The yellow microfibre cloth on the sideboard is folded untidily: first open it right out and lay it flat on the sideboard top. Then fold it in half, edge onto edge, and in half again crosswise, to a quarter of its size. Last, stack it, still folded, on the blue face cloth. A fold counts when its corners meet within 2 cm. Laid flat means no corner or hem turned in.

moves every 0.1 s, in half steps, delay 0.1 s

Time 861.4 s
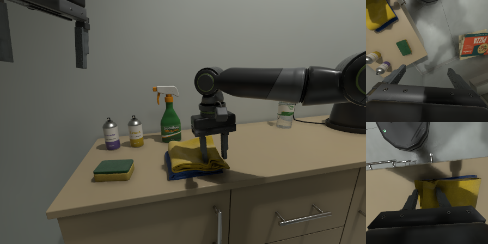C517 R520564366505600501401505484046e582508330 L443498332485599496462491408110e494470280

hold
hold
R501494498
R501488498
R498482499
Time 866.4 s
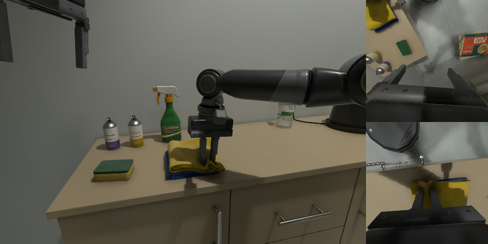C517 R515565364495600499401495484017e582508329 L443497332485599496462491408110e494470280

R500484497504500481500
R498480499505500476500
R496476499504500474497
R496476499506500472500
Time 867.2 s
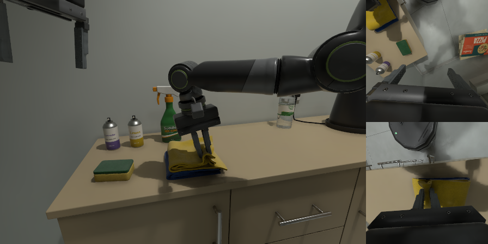C517 R513559364521598504404521485013e569502331 L443498332485599496462491408110e494470280

hold
R501498498
R504498498501500496500
R510502503502500484500
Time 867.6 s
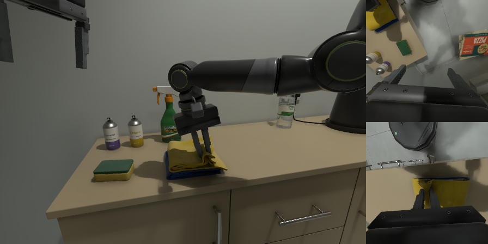C517 R513559364522597504404523485013e568501331 L443498332485599496462491408110e494470280

R515504503504500474500
R516504505507500470500
R515504503507500470500
R515504503503500475500
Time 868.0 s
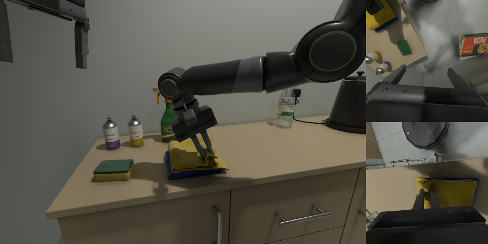C517 R516561365542590508411543486013e560496335 L443498332485599496462491408110e494470280

R513502502503500482500
R512500501
hold
hold
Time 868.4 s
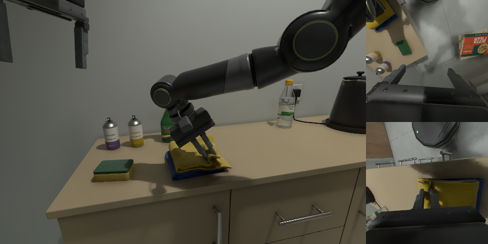C517 R517562366549587509414550487013e557493336 L443498332485599496462491408110e494470280

hold
hold
R495498496498500513500
R491498496494500528500
R492500494494500535500
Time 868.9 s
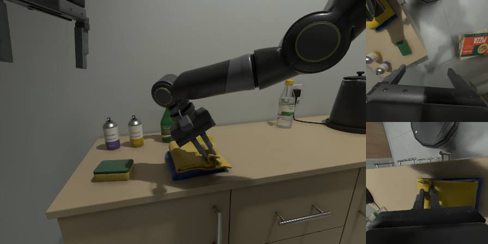C517 R516561366543590508411544486013e562497334 L443498332485599496462491408110e494470280

R490502493495500538500
R490506493493500537500
R492510494494500535500
R495510496495500534497
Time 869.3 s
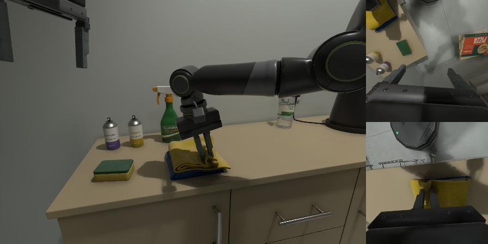C517 R514562365517599503403517485013e573504331 L443497332485599496462491408110e494470280

R497508498496500526500
R498504499497500515500
hold
hold
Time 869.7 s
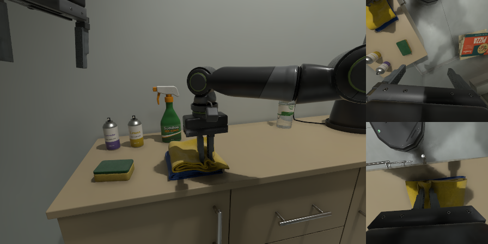C517 R513564364501600500401501484012e578506330 L443497332485599496462491408110e494470280

hold
hold
hold
hold
R502500497500500500512
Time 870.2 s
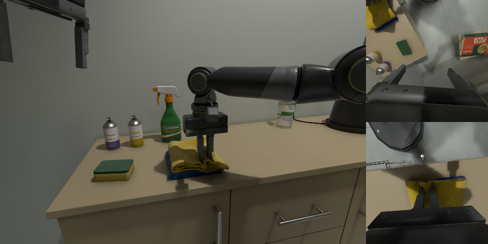C517 R513564365501600500401501484012e578506330 L443497332485599496462491408110e494470280

R502498497
R504498498
R504496498
R504496498
R504496498
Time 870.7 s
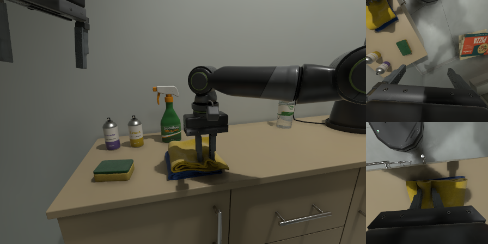C517 R514563364501600500401501484024e579507330 L443498332485599496462491408110e494470280

hold
hold
R501500498
R501500498502500501497
R501498498
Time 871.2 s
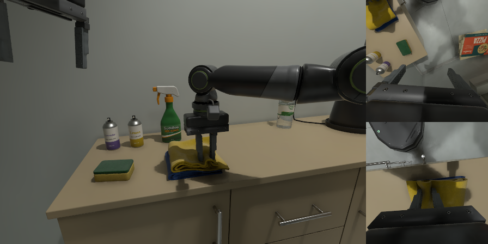C517 R514563364501600500401501484024e579507330 L443498332485599496462491408110e494470280

R501496498
hold
R498498499500500500497
hold
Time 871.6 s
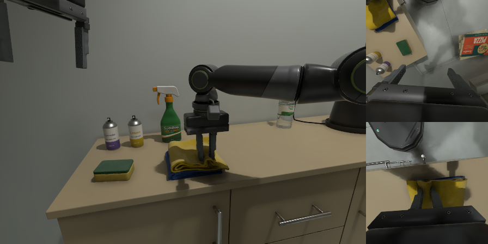C517 R514562364500600500401500484018e579507329 L443498332485599496462491408110e494470280

R501498498500500500497
hold
R501498498500500500497
hold
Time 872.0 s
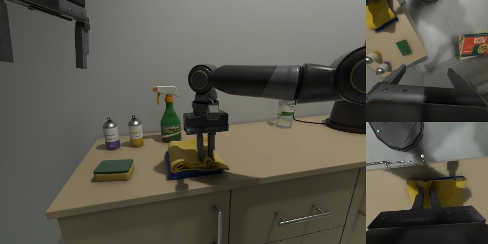C517 R514562364500600500401500484014e579507330 L443498332485599496462491408110e494470280

R501498498500500500497
hold
hold
R498492499501500496500
R498484499501500488500
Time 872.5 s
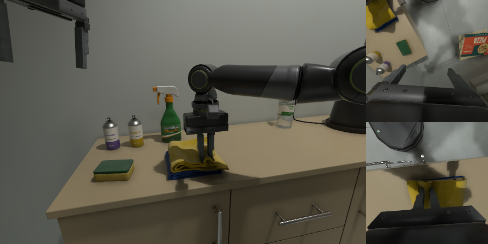C517 R514562364501600500401501484013e578506330 L443498332485599496462491408110e494470280

R494478498504500481500
R491474499506500475500
R488472499504500474497
R490474500503500475500
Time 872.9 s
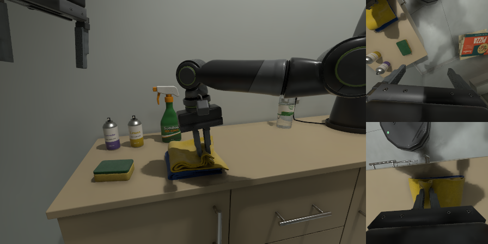C517 R512558365516599503403517485013e568501332 L443498332485599496462491408110e494470280

R494484501502500484500
hold
R504498498
hold
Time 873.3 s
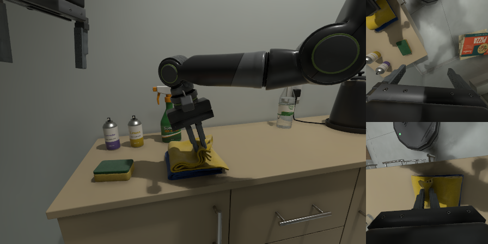C517 R510555365526596504405526485012e564499333 L443498332485599496462491408110e494470280

hold
R501498498
hold
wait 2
R510508497501500506500
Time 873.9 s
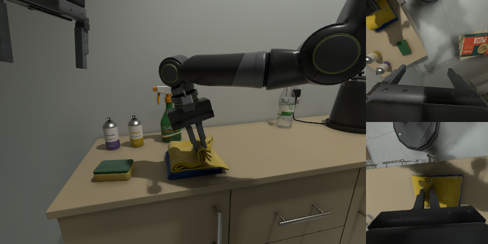C517 R510555365526597504405526485012e564499333 L443498332485599496462491408110e494470280

R517520497499500512500
R517524497497500515500
R514522498497500518500
R510518497497500520500
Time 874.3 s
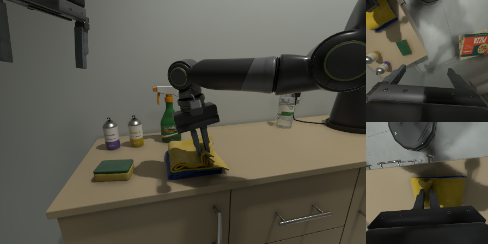C517 R513559365517599503403517485012e571503331 L443497332485599496462491408110e494470280

R504514498497500520500
R500510497497500518500
R500506497497500515500
R501502498499500509500
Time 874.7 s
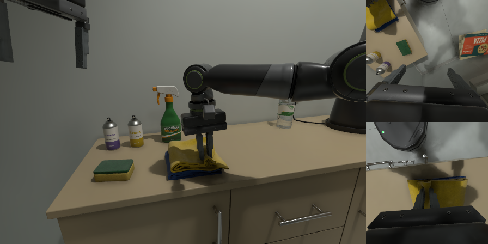C517 R513562364503600500401503484012e578506330 L443497332485599496462491408110e494470280

hold
hold
R500500497500500500510
hold
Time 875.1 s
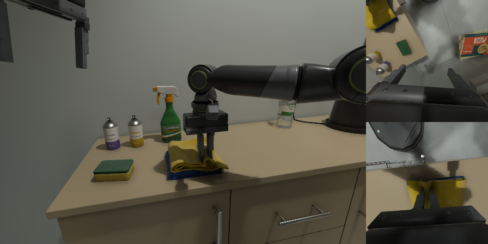C517 R513563364501600500401501484012e578506330 L443498332485599496462491408110e494470280

hold
hold
hold
hold
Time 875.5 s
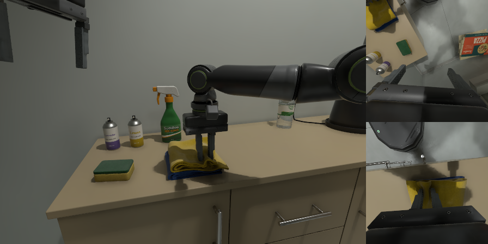C517 R513563364501600500401501484022e578506330 L443497332485599496462491408110e494470280

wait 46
R501496498
R501494498
R501494498
hold
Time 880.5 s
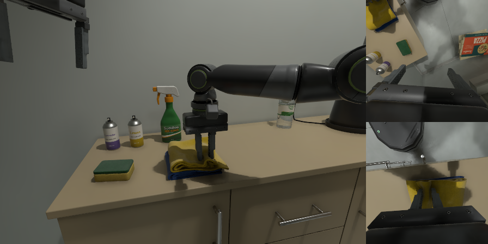C517 R513562364501600500401501484022e578506330 L443498332485599496462491408110e494470280

hold
hold
R501498498500500500497
hold
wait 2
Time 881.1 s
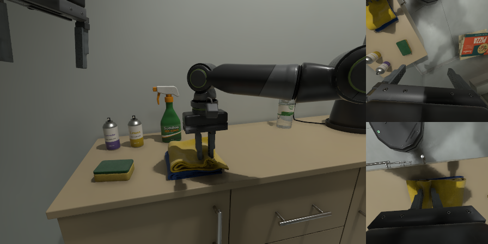C517 R513562364501600500401501484019e578506330 L443498332485599496462491408110e494470280

R501498498502500501497
hold
R501498498500500500497
hold
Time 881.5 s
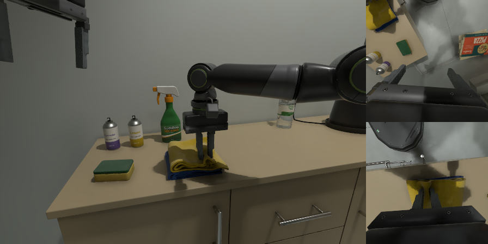C517 R513562364500600500401500484014e578506330 L443498332485599496462491408110e494470280

R501500498500500500497
hold
R502498497500500500497
hold
hold
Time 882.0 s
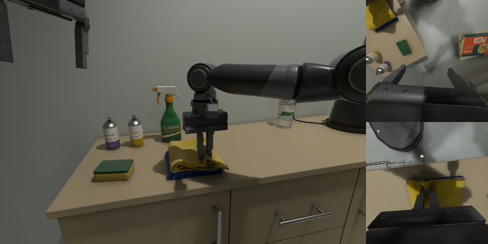C517 R513562364500600500401500484011e578506330 L443498332485599496462491408110e494470280

hold
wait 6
R498490499501500496500
R496480499501500488500
R493474500504500481500
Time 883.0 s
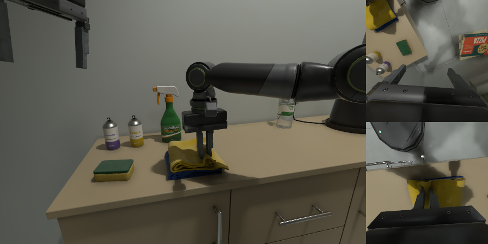C517 R513560364505600500401505484011e576505330 L443497332485599496462491408110e494470280

R490472500506500475500
R487470501504500474500
R487472501503500475500
R494482498503500485500
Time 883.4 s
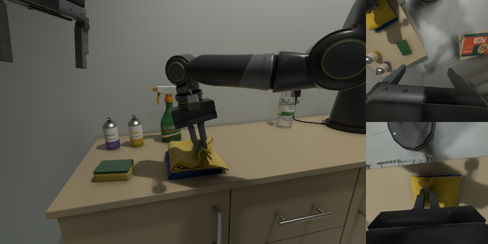C517 R510554365524597504404524485011e565499333 L443498332485599496462491408110e494470280

R500492497
hold
hold
R498498499500500500504
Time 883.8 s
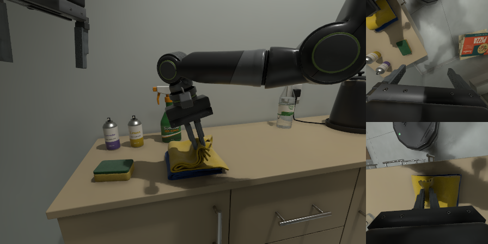C517 R509553365525597505405526485011e563498333 L443497332485599496462491408110e494470280

R496496499
R494494498
R497494498
R500496497
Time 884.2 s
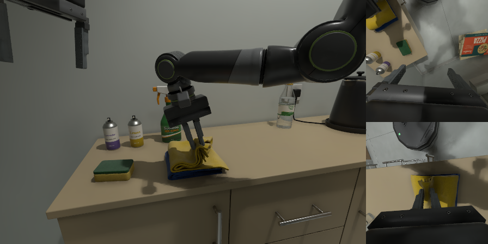C517 R508553365526597505405526485015e562497333 L443498332485599496462491408110e494470280

hold
hold
R497496498500500500503
R494494498
R492494497
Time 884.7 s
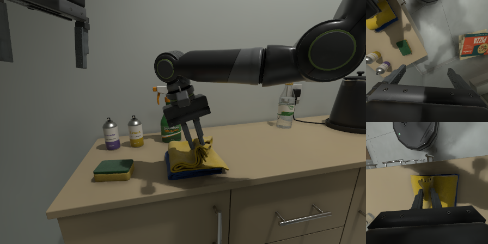C517 R507552364526597505405526485018e561497334 L443498332485599496462491408110e494470280

R491494496
R492492497
R495492496
hold
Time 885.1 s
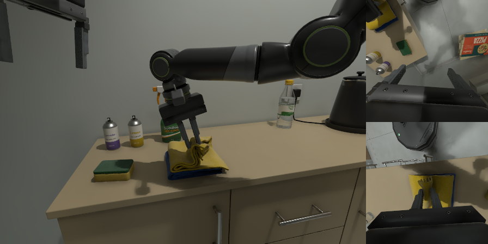C517 R505551364526597505405526485018e560495334 L443498332485599496462491408110e494470280

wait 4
R503498500500500500497
hold
R501498498
hold
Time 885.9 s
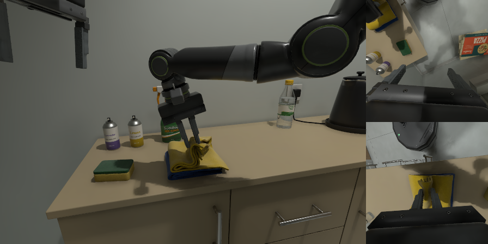C517 R505551364526597505405526485016e559495334 L443498332485599496462491408110e494470280

R502498497500500500497
hold
R503498500500500500497
hold
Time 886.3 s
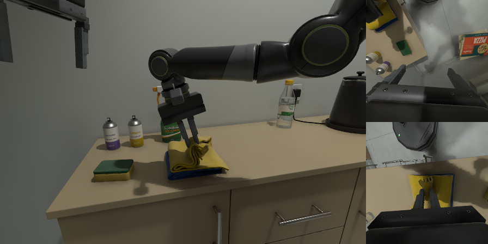C517 R505551364526596504405526485011e559495334 L443498332485599496462491408110e494470280

R501498498500498500497
hold
hold
hold
R504496498
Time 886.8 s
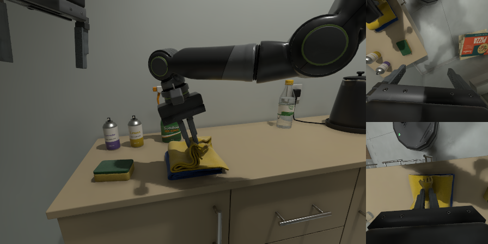C517 R505551364526596505405526484010e559495334 L443498332485599496462491408110e494470280

R504488501
R504482501
R504476501
R506474502
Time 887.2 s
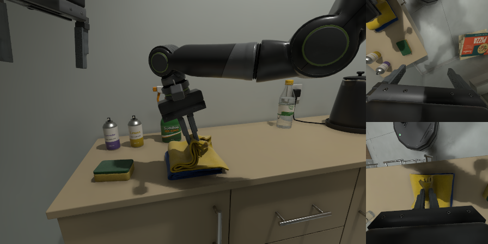C517 R505548364526597505405526484010e560496334 L443498332485599496462491408110e494470280

R506476502
R504482501
hold
hold
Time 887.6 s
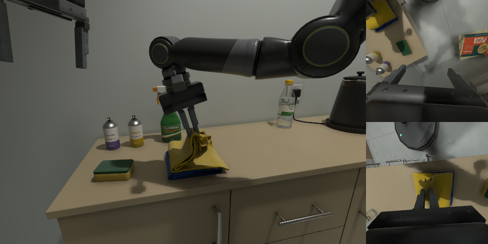C517 R506544365526597505405526484010e560496334 L443498332485599496462491408110e494470280

hold
R501490498
R500482497
R497480498
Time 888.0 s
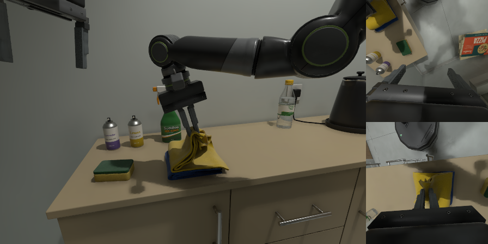C517 R505543365526596505405526484010e559495334 L443498332485599496462491408110e494470280

R497480498
R497482498
R500486497
hold
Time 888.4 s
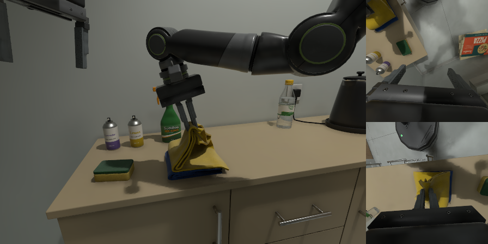C517 R504539365526596505405526484010e558495334 L443498332485599496462491408110e494470280

hold
hold
R506494499
R507490500
R510488500
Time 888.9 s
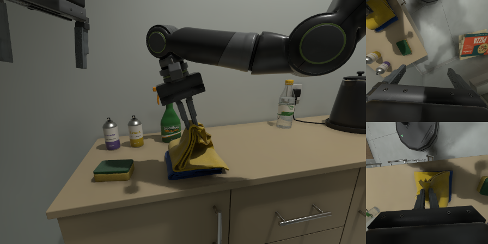C517 R505538365526597505405526484010e559495334 L443498332485599496462491408110e494470280

R510490500
R507492500
R506496499
hold
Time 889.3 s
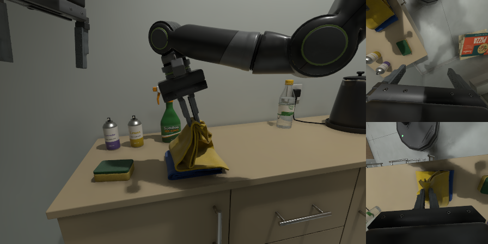C517 R506537365526597505405526484010e559495334 L443498332485599496462491408110e494470280

R503498500
hold
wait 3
R495492496499500504500
R488486496500500507500
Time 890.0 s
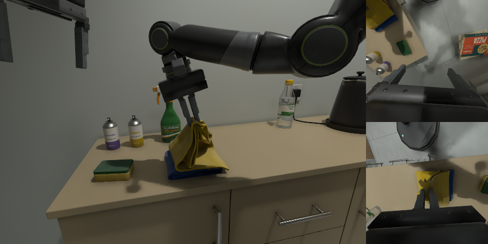C517 R506537365526597504405526484010e559495334 L443498332485599496462491408110e494470280

R481486496499500509500
R476492495499500509500
R478496496499500509500
R481500496499500509500
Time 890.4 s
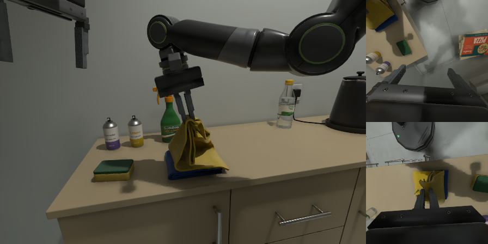C517 R501535365519598503403520484010e558494335 L443498332485599496462491408110e494470280

R490502497500500507500
R498504499
hold
hold
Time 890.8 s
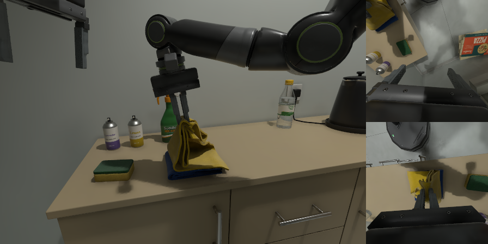C517 R499536364516599503403516484010e558494335 L443498332485599496462491408110e494470280

hold
hold
R492498497499500504500
R481496496499500509500
R474496496499500509500
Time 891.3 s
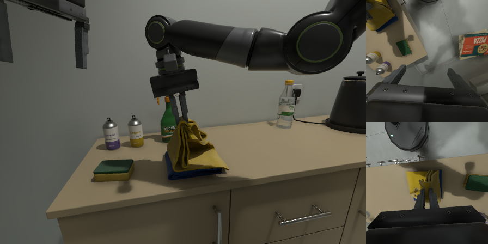C517 R497536364513599502402513484010e557494335 L443498332485599496462491408110e494470280

R474500496499500509500
R481504496
R488508496
R500508497
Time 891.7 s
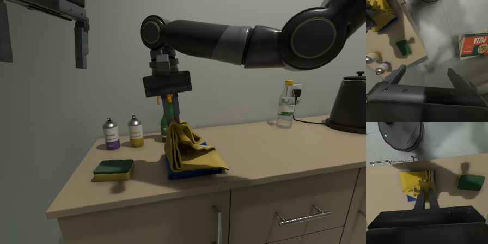C517 R492537364509600501402509484009e555492336 L443498332485599496462491408110e494470280

R510508497
R522506501501500498500
R532502501502500494500
R537500500503500490500
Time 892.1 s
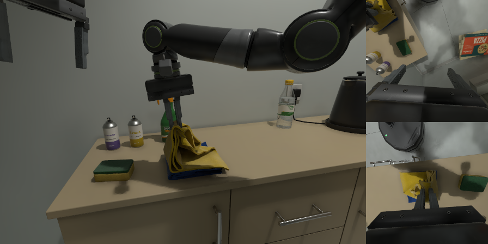C517 R496539364511599502402511484009e558494335 L443498332485599496462491408110e494470280

R540502499502500487500
R539504501502500487500
R532502504502500487500
R520500500501500491500
